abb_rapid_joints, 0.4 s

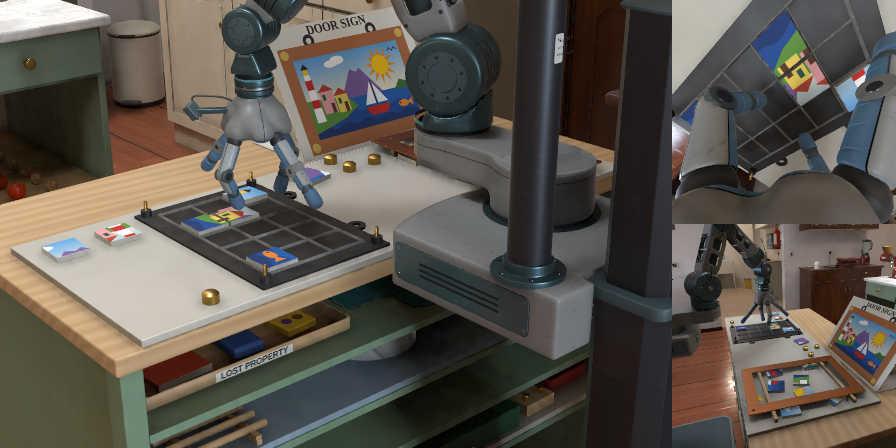R joints -2 -27 17 126 0 37 111, 502 152 875, 0 0 -100, 12 -99 1, 68, tips 0 -44 158, 124 0 138, 0 43 157, -124 0 138. Torso joints 589. Base. Camera -838 1086 1493, 72 -58 -38, -64 -77 -2
MoveAbsJ [-1.6,-26.7,16.6,125.9,0.4,37.5,111.1], vmax, fine, tool0;
g_MoveTo 68.0;
Set_thumb [0.0,-43.8,157.6];
Set_index [124.2,0.0,137.9];
Set_middle [0.0,43.3,157.3];
Set_ring [-123.9,0.0,138.2];
Set_torso [589.3];
Set_base [0.0,0.0,0.0];

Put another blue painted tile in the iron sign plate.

MoveAbsJ [10.1,-29.1,21.1,118.8,0.1,39.9,67.5], vmax, fine, tool0;
Set_index [123.5,0.0,138.5];
Set_middle [0.0,43.5,157.2];
Set_ring [-123.8,0.0,138.4];
